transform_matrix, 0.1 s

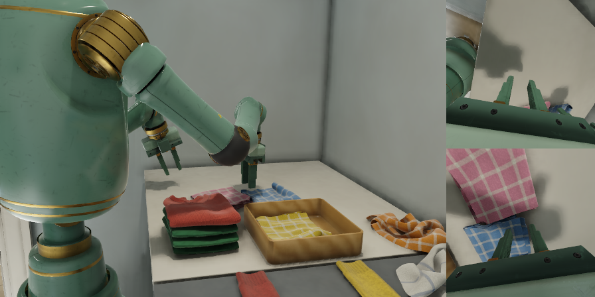R 509 -99 841, 1 2 -100, 24 97 2, 36. L 360 93 862, 35 -2 -94, 89 -30 34, 30. Base. Camera -233 -977 1222, 58 78 -24, 81 -59 1
right matrix: -0.972 0.236 0.006 0.509 0.236 0.972 0.017 -0.099 -0.002 0.018 -1.000 0.841; gripper: 0.036
left matrix: 0.284 0.891 0.353 0.360 0.954 -0.298 -0.016 0.093 0.091 0.341 -0.936 0.862; gripper: 0.030
base: 0.000 0.000 0.000

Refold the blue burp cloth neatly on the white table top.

right matrix: -0.972 0.236 -0.001 0.508 0.236 0.972 -0.005 -0.097 -0.001 -0.005 -1.000 0.836; gripper: 0.033
